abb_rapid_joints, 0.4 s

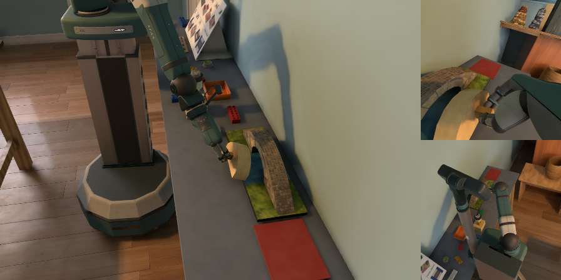R joints -35 68 76 -10 39, 627 441 887, -3 45 -89, 100 9 1, 11, tips 16 33 124, 20 59 125, 5 59 125. Torso joints 761. Base. Camera 1414 321 1565, -78 7 -62, 9 100 1
MoveAbsJ [-35.2,68.5,76.4,-9.8,39.2], vmax, fine, tool0;
g_MoveTo 11.4;
Set_thumb [16.0,32.6,124.2];
Set_index [20.3,59.2,125.4];
Set_middle [4.8,58.8,124.6];
Set_torso [761.1];
Set_base [0.0,0.0,0.0];

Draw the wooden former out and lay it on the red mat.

MoveAbsJ [-35.2,68.6,76.2,-9.7,39.3], vmax, fine, tool0;
g_MoveTo 0.0;
Set_thumb [20.1,69.7,106.1];
Set_index [19.2,36.4,114.7];
Set_middle [4.5,45.9,118.2];
Set_base [50.4,0.0,0.0];
